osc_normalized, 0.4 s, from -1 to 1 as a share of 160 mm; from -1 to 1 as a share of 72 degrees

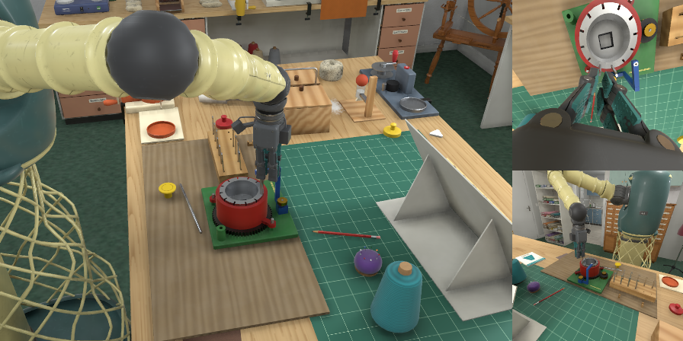R 634 -351 188, 0 0 -100, 63 77 0, 10. Base. Camera 219 -1276 919, 31 75 -58, 92 -38 0

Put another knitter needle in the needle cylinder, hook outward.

[0.021, 0.189, 0.128, 0.003, -0.003, 0.141, 0.82, 0.000, 0.000, 0.000]
